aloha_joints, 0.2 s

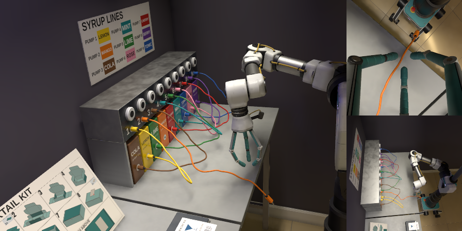R joints 102 27 -92 132 106 -85 3, 355 16 976, -14 -1 -99, -19 98 2, 29, tips 0 -21 200, 18 10 199, -18 10 199. Torso joints 346. Base. Camera 128 1101 1681, 40 -82 -41, -91 -39 -10
[1.772, 0.469, -1.597, 2.298, 1.845, -1.486, 0.048, 0.16, 0.000, -0.021, 0.200, 0.018, 0.010, 0.199, -0.018, 0.010, 0.199, 0.346, 0.000, 0.000, 0.000]

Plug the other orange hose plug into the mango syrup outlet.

[1.744, 0.468, -1.643, 2.269, 1.842, -1.450, 0.193, 0.17, 0.000, -0.022, 0.200, 0.018, 0.010, 0.199, -0.018, 0.010, 0.199, 0.347, 0.000, 0.000, 0.000]
